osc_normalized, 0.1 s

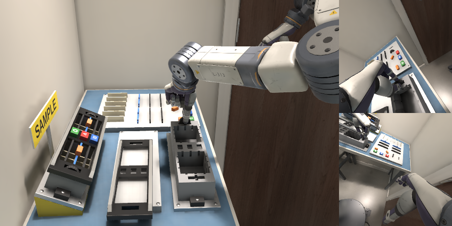R 332 44 138, -20 2 -98, 71 69 -13, 96, tips 15 -12 123, 21 106 124, 4 106 125, -13 107 122, -28 104 102. L 298 445 62, 2 -1 -100, -88 47 -3, 0, tips 16 -37 124, 16 -55 126, 6 -45 63, -10 -43 56, -22 -42 51. Base. Camera -352 943 470, 74 -51 -44, -56 -83 1

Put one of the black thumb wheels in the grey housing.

[0.000, 0.000, 0.000, 0.000, 0.000, 0.000, -1.00, 0.000, 0.000, 0.000, 0.000, 0.000, 0.000, 0.000, 0.000, 0.000, 0.000, 0.000, 0.000, 0.000, 0.000, 0.000, 0.002, 0.002, -0.008, 0.000, 0.000, 0.000, 1.00, -0.012, 0.038, 0.012, -0.013, -0.044, 0.019, 0.000, 0.000, 0.000, 0.000, 0.000, 0.000, 0.000, 0.000, 0.000, 0.000, 0.000, 0.000]
